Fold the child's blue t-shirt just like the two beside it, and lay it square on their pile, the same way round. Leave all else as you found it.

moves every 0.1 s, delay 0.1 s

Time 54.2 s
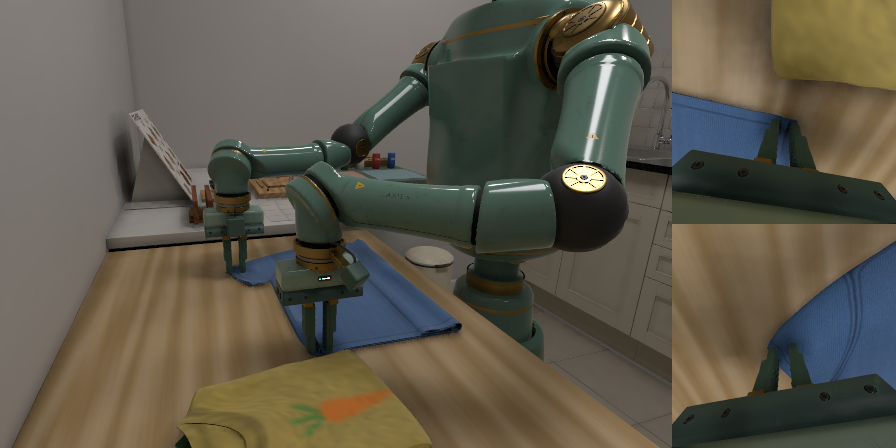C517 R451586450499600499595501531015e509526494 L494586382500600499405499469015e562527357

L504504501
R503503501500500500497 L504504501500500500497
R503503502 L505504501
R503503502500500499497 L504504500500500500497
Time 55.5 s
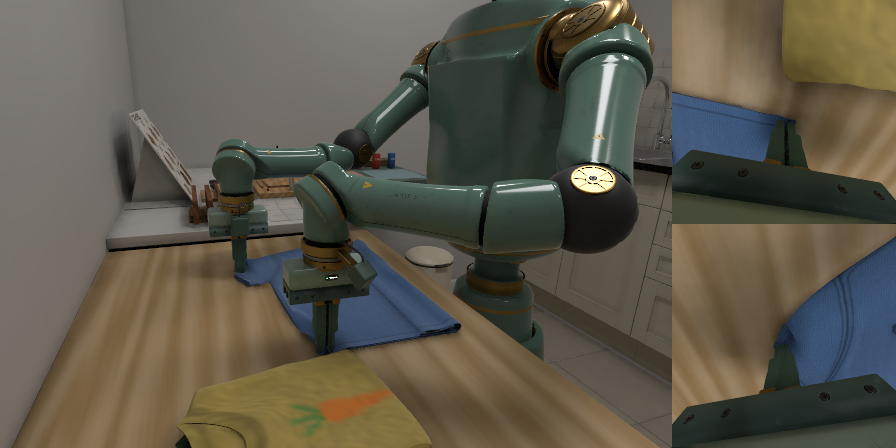C517 R452586451499600500595501531000e510528495 L496586383499600499405498469002e564527356

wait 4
R501498500 L501499499
R501493500 L501494499
R501489500 L501490500
R502488500 L502489502
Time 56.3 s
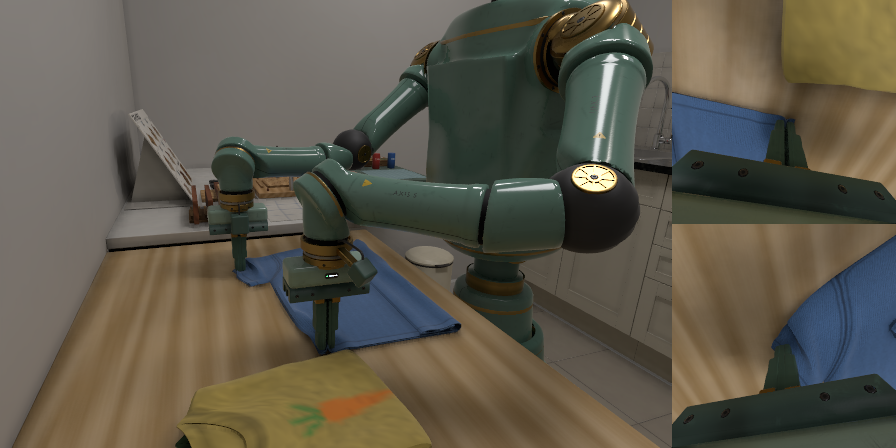C517 R452584451499600500595501531000e510529495 L497584383499600499405499469002e564526355

R501493501 L502493502
R500498501
hold
hold
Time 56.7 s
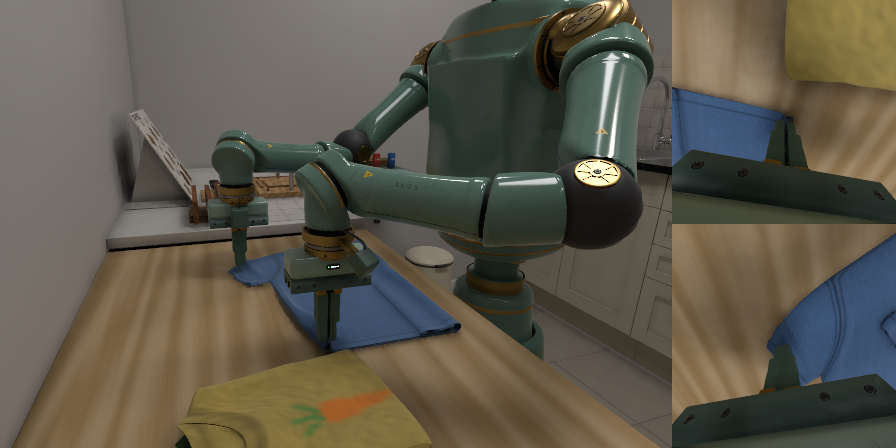C517 R453582451499600500595501531000e510529496 L497582383499600499405499469002e564525354

hold
R500500500500500500540
R499500500500500500540
R498501500500500500524
R499503500
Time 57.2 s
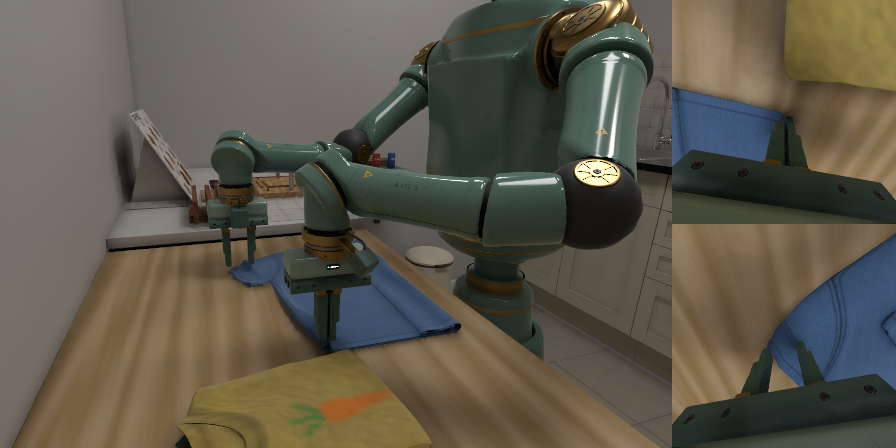C517 R452582451500600500595500531043e510528495 L497582383499600499405499469002e564525354

R500506500
R501508500
R501507499
R500506499
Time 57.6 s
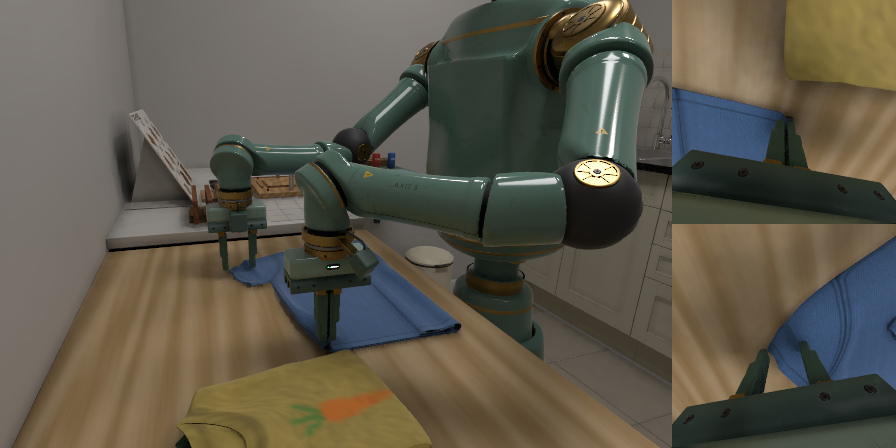C517 R452585451500600500595500531043e510528494 L497582383499600499405499469002e564525354

R500505500
R500503500
R500502501500500500497
R500502501500500500509
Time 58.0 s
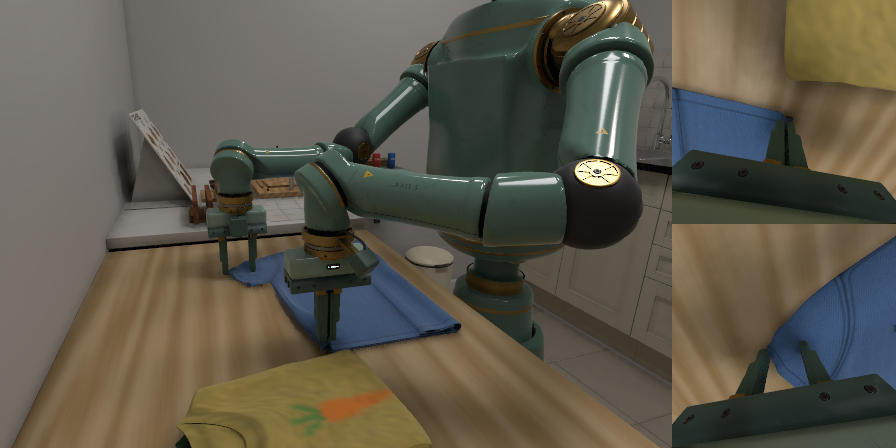C517 R452586451500600500595500531041e510527494 L497582383499600499405499469002e564525354

hold
hold
hold
hold
R502502501500500500494
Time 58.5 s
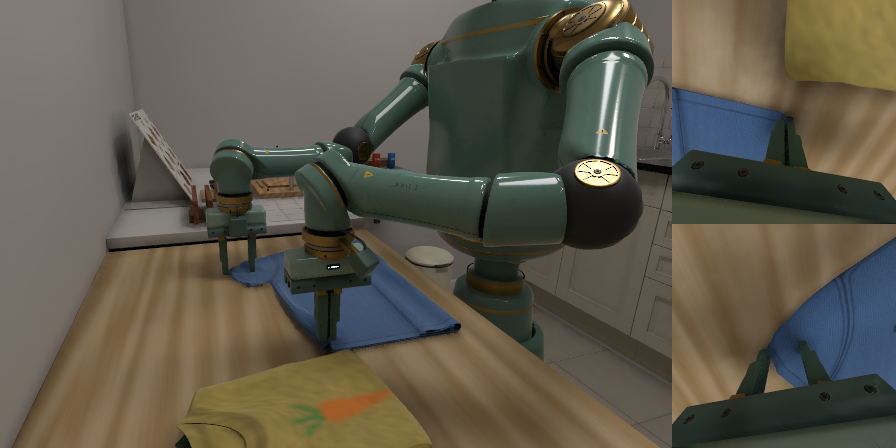C517 R452586450500600500595500531042e510527494 L497582383499600499405499469002e564525354

R503503501500500500490
R504503501
R504502502500500500494
R504502502e501505506
